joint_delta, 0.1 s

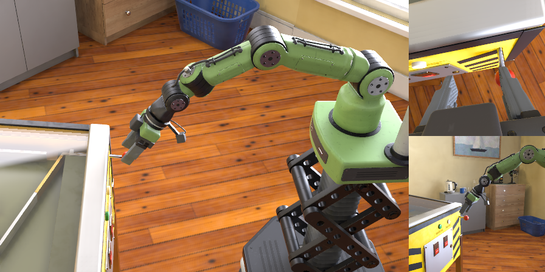R joints -7 65 -6 64 -3 16 9, 675 52 890, 57 3 -82, -1 -100 -4, 58. Torso joints 230. Camera 627 1159 1875, -11 -76 -64, -99 10 6

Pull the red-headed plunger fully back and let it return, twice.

R531529488457484527475500
